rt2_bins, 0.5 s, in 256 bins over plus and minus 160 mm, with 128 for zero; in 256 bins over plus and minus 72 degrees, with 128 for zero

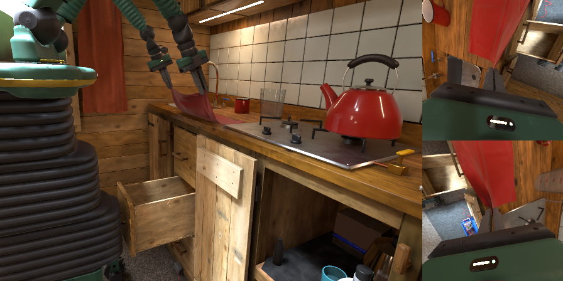R 581 -160 1057, 42 3 -91, 91 8 42, 7. L 549 193 1058, 42 5 -91, -90 -8 -42, 2. Base. Camera 164 -1095 1117, 43 87 -25, 90 -43 4

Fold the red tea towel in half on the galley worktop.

0 198 134 91 127 151 128 255 198 134 91 125 151 128 255 128 128 128
